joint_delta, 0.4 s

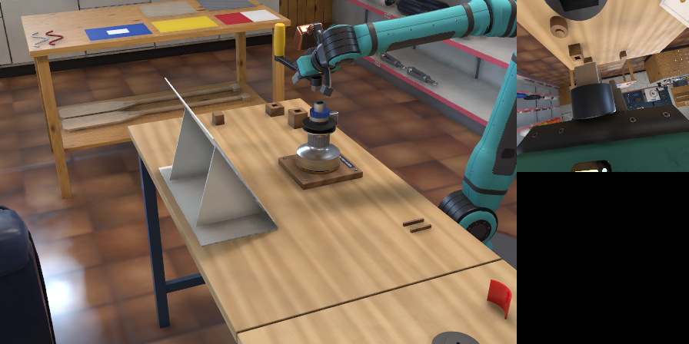R joints -2 -18 115 -52 71 86, 533 -151 1054, 27 -74 -62, 94 33 1, 24. Camera 884 1492 1648, -12 -88 -47, -99 14 -2

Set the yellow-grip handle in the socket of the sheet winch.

R439515493497597580476
